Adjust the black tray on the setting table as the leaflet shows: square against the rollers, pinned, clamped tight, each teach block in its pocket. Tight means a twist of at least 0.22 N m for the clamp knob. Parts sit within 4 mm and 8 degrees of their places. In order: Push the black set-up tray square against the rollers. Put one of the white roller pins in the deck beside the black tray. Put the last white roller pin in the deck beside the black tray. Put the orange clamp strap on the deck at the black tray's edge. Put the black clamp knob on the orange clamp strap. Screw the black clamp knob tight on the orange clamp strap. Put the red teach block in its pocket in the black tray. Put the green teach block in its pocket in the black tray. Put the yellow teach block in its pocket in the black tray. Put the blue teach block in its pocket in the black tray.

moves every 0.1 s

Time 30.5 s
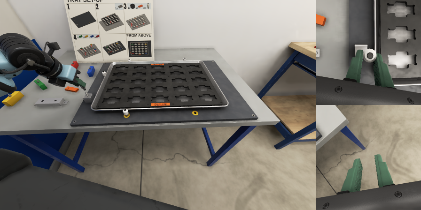C547 R635578283521586545591500458024e638566192 L416582356508587549599500484021e361550272

L553500498500497500500
L553500497
L553500496501498499500e527508533
L553499494501498499500
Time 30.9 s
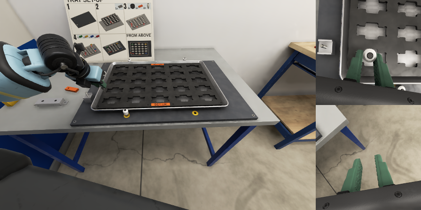C547 R635578283522586545591500458024e638566192 L437582355506587550599500487021e372555286

L553499493500498500500
L552501493500497500500
L553500492
L552500491500498499500
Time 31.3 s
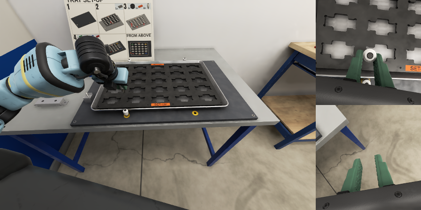C547 R635578283521587545591500458024e637566191 L463582351504586550600500491021e389559301

L552500490500498499500e546500526
L552499489500498500500
L552499487500498500500e547494520
L552500486500498499500e545482517
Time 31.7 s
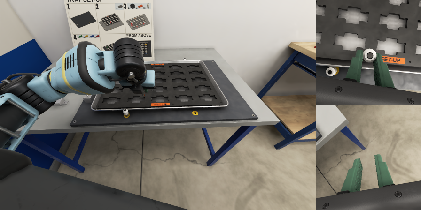C547 R635578283522586545591500458024e637566192 L486582346502587550600500495021e409558311

L551500486500498499500e545477514
L551500485e547477511
L551500484500498500500e549481508
L551500483500498500500e551480504
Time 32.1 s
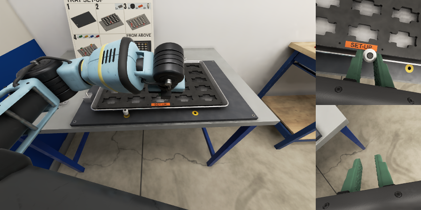C547 R635578283521587545591500458024e638566191 L508582340500587550600501499021e430548316

L551500483500498500500e550485500
L551499484500498499500e551492496
L550501484500498499500
L548504485500498500500
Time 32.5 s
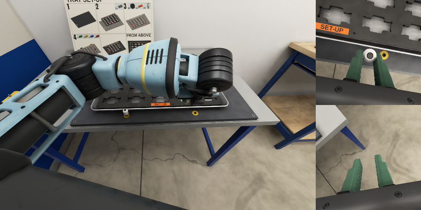C547 R635578283522586545591500458024e637566191 L530582333499587550600500502021e453544314

L545510485
L533521489500499499500
L519530493
L508530497
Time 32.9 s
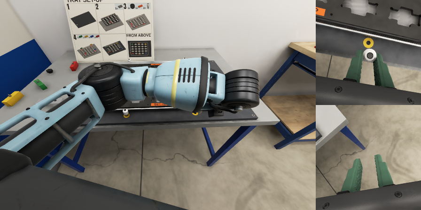C547 R635578283521586545591500458024e637566192 L542592329498587550600500504021e467548309

L502523499
L500512500
hold
hold
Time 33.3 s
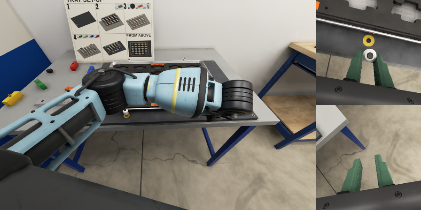C547 R635578283521586545591500458024e637566192 L543597329498586550600500504021e468551309

L499502509
L499504518
L498504522
L499504520
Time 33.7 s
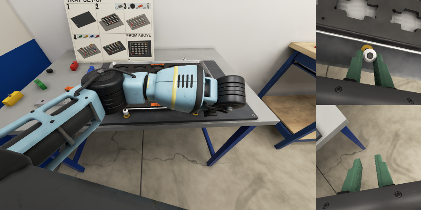C547 R635578283521586545591500458024e637566191 L542598336498587550600500504021e467552309

L499507512
L500509503
L500510500
L500508500
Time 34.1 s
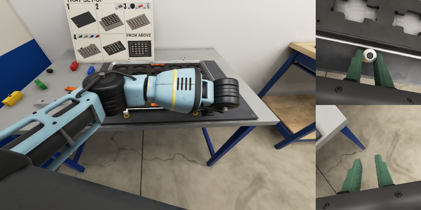C547 R635578283521586545591500458024e637566192 L542602338498587550600500504021e467554309

L500505500
hold
hold
hold
L500503500
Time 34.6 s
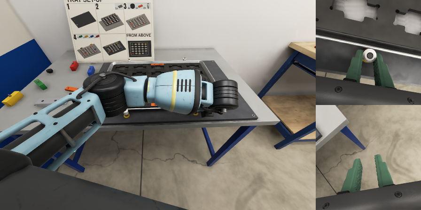C547 R635578283521586545591500458024e637566192 L542603338498587550600500504021e467554309

L500506500
L500507500
L500506500
hold
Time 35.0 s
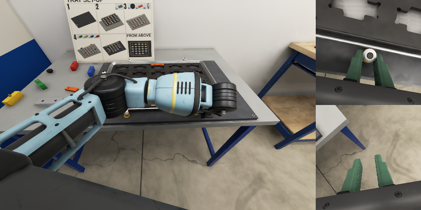C547 R635578283521586546591500458024e638566192 L542605339498586551600500504021e467555309

L500505500
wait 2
L500505500499500501515
hold
L500505500499500500500
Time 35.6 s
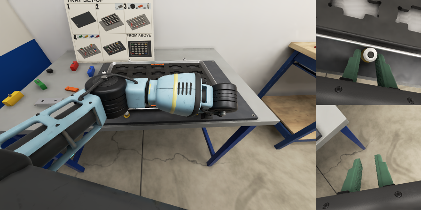C547 R635578283521586545591500458024e637566192 L542606338497586550600501504035e467556309

hold
hold
hold
hold
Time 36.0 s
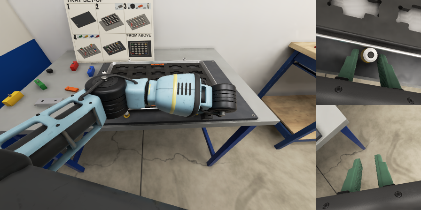C547 R635578283521586545591500458024e637566192 L542606338498587550600500504036e467556309

L500489500
L498477501500500500540
L488466503500501500540
L477464506500501500540
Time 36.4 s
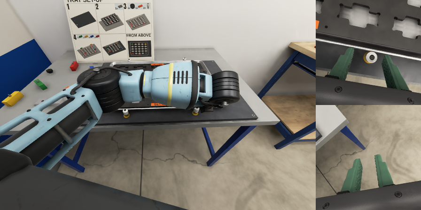C547 R635578283521586546591500458024e637566192 L539595339499587550600500503060e465551310

L464473511500502500540
L454486514500502500529
L449495515500502500500
L449498514500502501500
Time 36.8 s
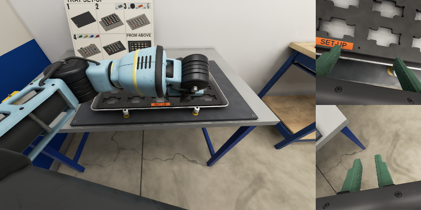C547 R635578283521586546591500458024e638566191 L519589345501586550600500500096e446548315

L449500514500502501500e448497502
L449500514500502500500
L449500514500503500500
L449501514499503501500
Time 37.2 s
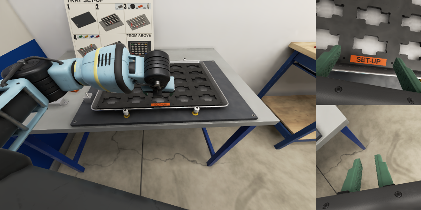C547 R635578283521586546591500458024e637566192 L496589351502586550600500495096e422548315

L449500515499502501500
L449500514500502501500
L448501514500502500500
L449501514500503500500e456497480
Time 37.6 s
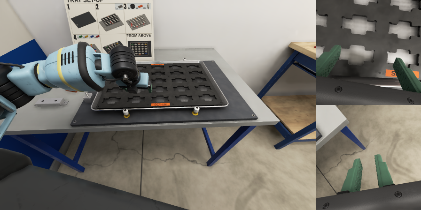C547 R635578283521586546591500458024e637566192 L474590357504587550600500492096e401549309

L449500515
L449499514500502501500
L448500514500503501500
L448500514500503500500
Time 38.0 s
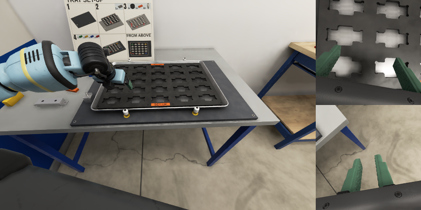C547 R635578283521586546591500458024e637566192 L451589363506587550599500487096e384548299

L449500514500502500500
L449501514499502500500
L450500514499502501500e479496478
L449500514500502501500e482495480
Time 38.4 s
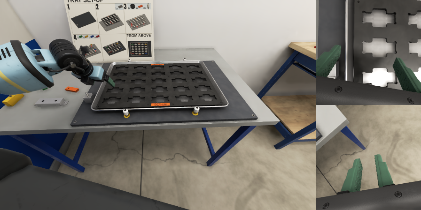C547 R635578283521586546591500458024e637566192 L431590368507587549599500485096e373548288

L449500514500503500500
L449501513500503500500
L449499514500502500500
L449501514500502500500
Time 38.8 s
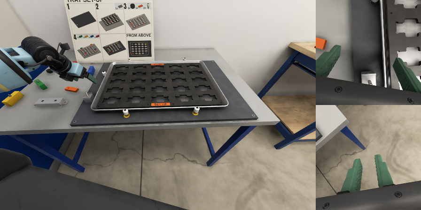C547 R635578283521586546591500458024e637566192 L406589375510587549598500480096e367547281

L449501514500503500500
L449501513
L449501514500502501500
L451503513499503501500
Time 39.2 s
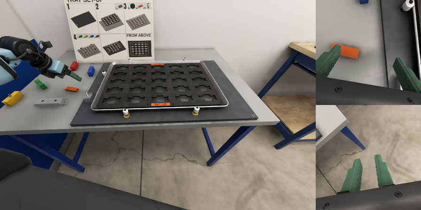C547 R635578283521586546591500458024e637566192 L383589381512587549597500477096e366547279

L459512511
L469522508500501500500e504504506
L483525504500501500500e503503504
L494521502
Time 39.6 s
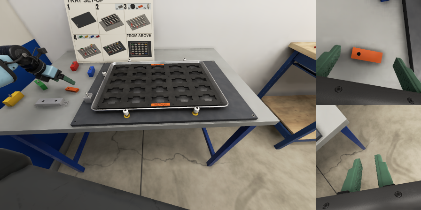C547 R635579283521586546591500458024e638567192 L372598384513587548597500475096e367549281

L500513500
hold
hold
hold
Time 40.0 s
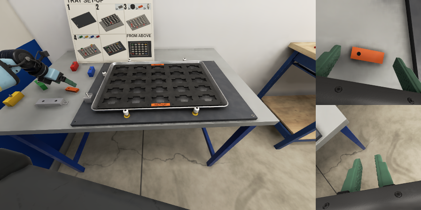C547 R635579283521586545591500458024e637567192 L372600384513587548597500475096e367550282

L501506500
L502513500500499500500
L502519502500498500500
L502521503
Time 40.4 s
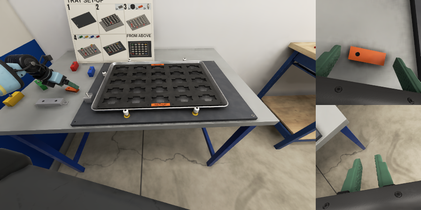C547 R635579283521586545591500458024e637566192 L373606385512587548597500476096e368552282

L501518502
L501513501
L501507501
hold
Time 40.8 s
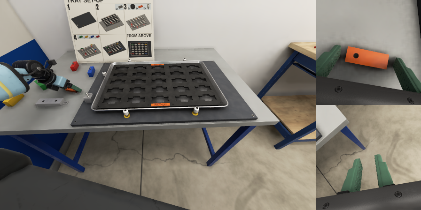C547 R635579283521586545591500458024e637566192 L373611385511587548597500477096e369554283

hold
L499500500500500500491
hold
L500500500500500500491
L500499500500500500491
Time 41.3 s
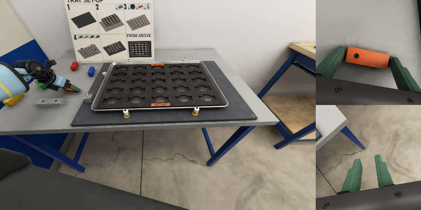C547 R635579283521586545591500458024e637566192 L373611385512587548597500477083e369554283

L500499500500500500491
L500500500501500500491
L500500500500500500491
hold
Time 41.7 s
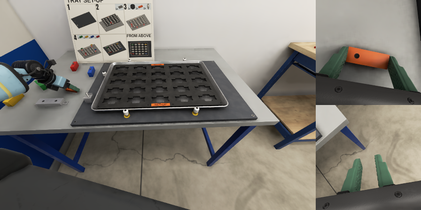C547 R635579283521586545591500458024e637566192 L373611385512586549597500477072e369554283

hold
L500500500500500500491
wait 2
L500490500
L501477500
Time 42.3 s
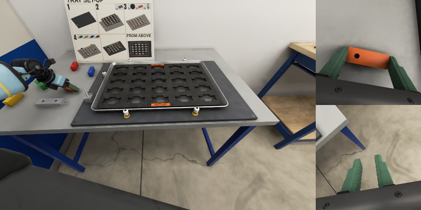C547 R635579283521586545591500458024e637566192 L373610385512587548597500476071e369553283

L504461498501499500500
L510453495501498500500
L521459487500496501500
L533471480500494501500
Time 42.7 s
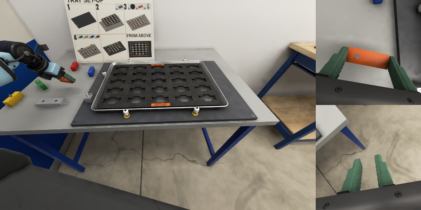C547 R635579283521586545591500458024e637566192 L380592381509587549598501481071e366548279

L540485476501492500500
L544494474501492499500
L545499473500492499500
L544499473500492499500
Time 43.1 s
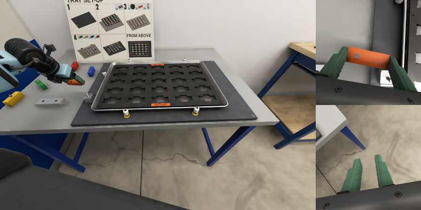C547 R635579283521586545591500458024e637566192 L399589370503586550600500493071e363547274

L544500473500492500500e501496503
L541501475500493500500e504497507
L530502482500495499500
L519505488500496499500
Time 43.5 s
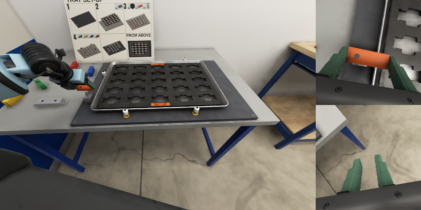C547 R635578283521586545591500458024e637566192 L413589360499587550600500502071e364546276

L508504495
hold
hold
L501502502
L502504504500499500500
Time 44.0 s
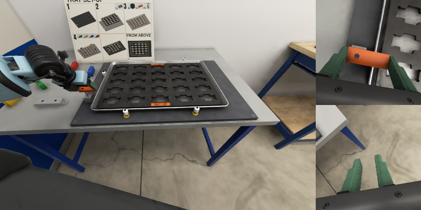C547 R635578283521586545591500458024e638566192 L416590360498587550600500504071e364546277

L501506503
L500507501
L500508499
L500508499
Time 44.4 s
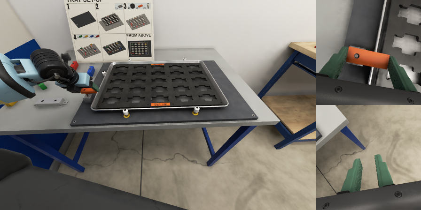C547 R635578283521586545591500458024e638566191 L416594360497587550600500505071e365547278

hold
hold
hold
L500505500
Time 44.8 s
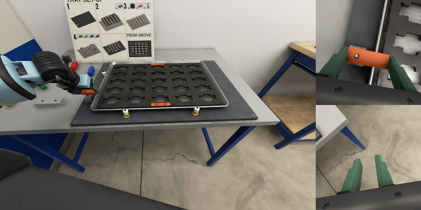C547 R635578283521586545591500458024e638566191 L416595360497587550600500505071e365547278

L500511500
L501513500
L501511500
L501506499
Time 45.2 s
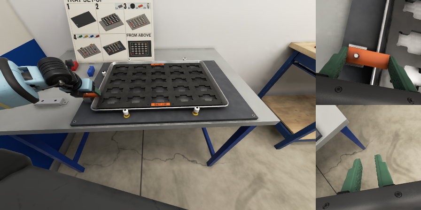C547 R635578283521586545591500458024e638566191 L416600360497587550600500505071e365549278

L501502499
hold
hold
L501502500499501500514
L501502500499501500512
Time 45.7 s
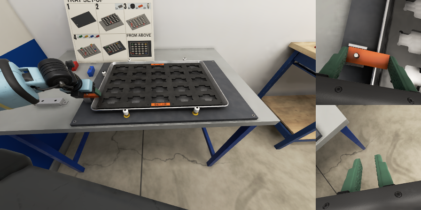C547 R635578283521586545591500458024e638566192 L416600360498587550600500505077e365549278

L500501500500500500500
hold
hold
hold
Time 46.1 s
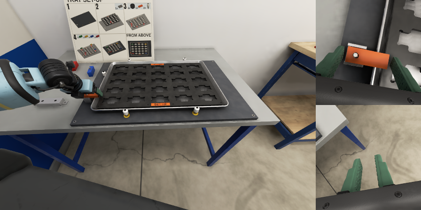C547 R635578283521586545591500458024e637566192 L416601360498587550600500505085e365549278

hold
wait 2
L500493500
L500485500
L500477500
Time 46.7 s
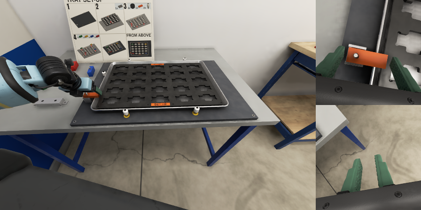C547 R635578283521586545591500458024e637566191 L416597360498587550600500505083e365548278

L500473500
L500476501
L499485500
L500493500
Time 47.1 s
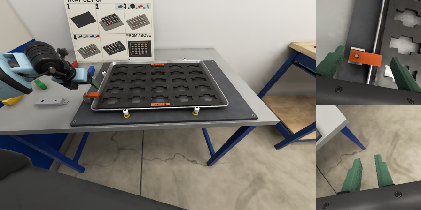C547 R635578283521586545591500458024e637566192 L416588360498587550600500504083e365546278

L500498500
hold
hold
B501501501
B504504502
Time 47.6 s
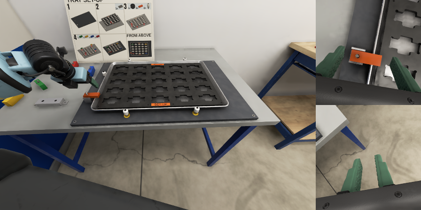C547 R635578283521586546591500458024e637566191 L416587360498587550600500504083e365546278

B508508504
B513513507
B517517510
B520521512
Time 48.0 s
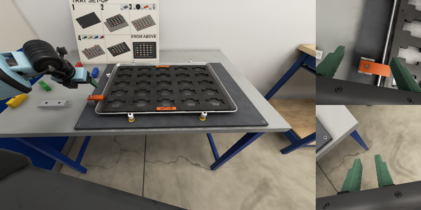C547 R635578283521586546591500458024e637566192 L416587360498587550600500505083e365546278

B524525513
B527528515
B529531517
B531534518
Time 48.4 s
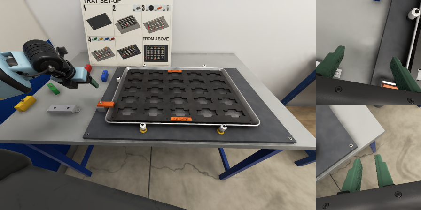C547 R635578283521586545591500458024e637566191 L416587360498587550600500504083e365546278

B534536519
B535537520
B536538521
B536538521
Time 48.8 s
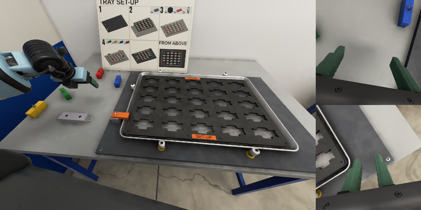C547 R635578283521586545591500458024e637566191 L416587360498587550600500504083e365546278

B536537521
B536537521
B535536520
B533535519
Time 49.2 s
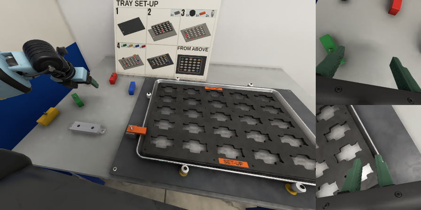C547 R635578283521587545591500458024e639566188 L416587360498587550600500504083e367546276

B530533517
L500499499 B528530516
B526526515
B522523513
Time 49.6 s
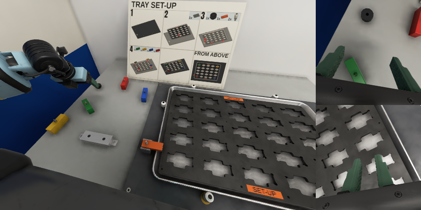C547 R635578283522586545591500458024e638566191 L416587360498587550600500504083e365546278

B519520511
B515516508
B511511506
B507507504
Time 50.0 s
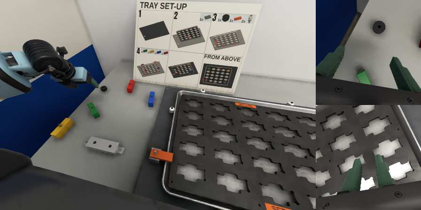C547 R635578283522587545591500458024e638566190 L416587360498587550600500504083e366546277

hold
hold
hold
L502503506496504501491
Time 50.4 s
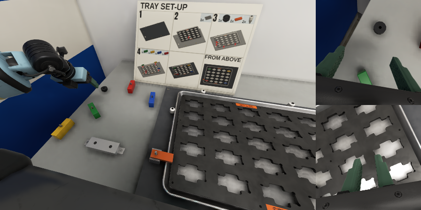C547 R635578283521586546591500458024e637566192 L416587361498587549600500504081e365546278

L503507514491509502500
L505508518488512503491
L505508519487513503500
L505508519487513503493
